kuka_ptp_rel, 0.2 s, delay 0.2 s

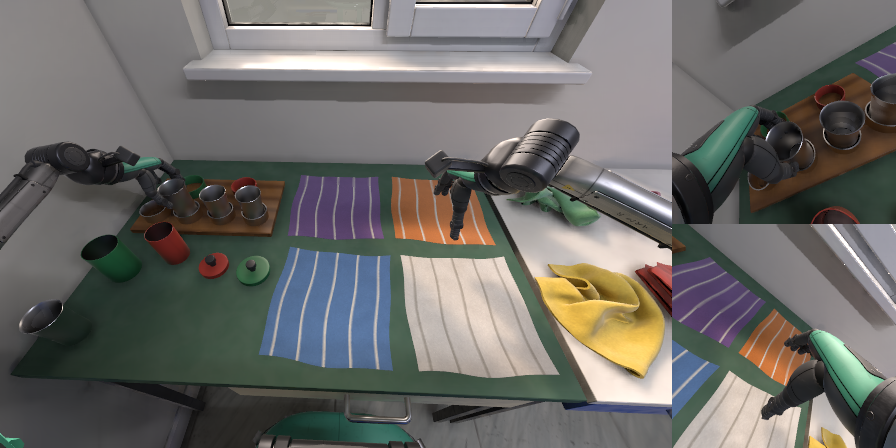R joints 57 60 -53 123 -136 79 -125, 495 -199 943, 0 0 -100, 100 0 0, 96, tips 15 -12 123, 21 106 124, 4 106 125, -13 107 122, -28 104 102. L joints 34 54 -17 77 68 -56 0, 594 425 876, 6 -21 -98, -100 0 -6, 47, tips 15 -16 124, 23 -79 125, 6 -76 125, -10 -43 56, -22 -42 51. Torso joints 259. Base. Camera 130 3 1309, 66 3 -75, 4 -100 0

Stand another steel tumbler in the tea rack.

L: PTP_REL {A1 -0.16, A2 -0.35, A3 -0.13, A4 -0.52, A5 -0.07, A6 0.50, A7 -0.41}
L: GRIP(31.5)
